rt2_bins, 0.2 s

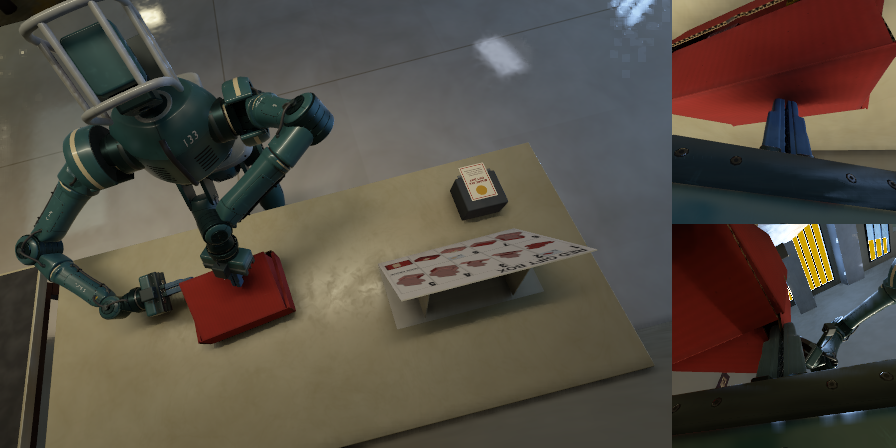R 420 -89 109, -1 100 0, -98 -1 21, 2. L 474 53 147, 33 -19 -93, 50 87 0, 2. Base. Camera 742 319 962, -38 3 -93, 31 95 -10

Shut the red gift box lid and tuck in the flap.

0 126 128 120 128 118 128 254 115 129 128 128 128 128 241 128 128 128
